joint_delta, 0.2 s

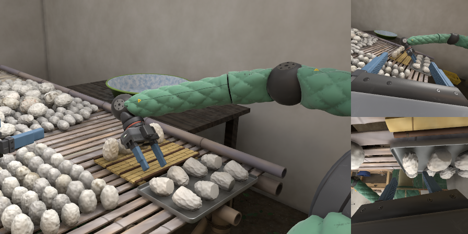R joints 89 -4 -110 47 -47 114 25, 804 145 90, -74 -15 -65, 36 -91 -19, 67. L joints 5 48 26 112 116 -65 136, 669 518 304, 58 -81 -7, -81 -58 1, 110. Torso joints 580. Camera -47 557 561, 83 -46 -32, -48 -88 4

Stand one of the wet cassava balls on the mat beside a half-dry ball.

R490514499527499477516500
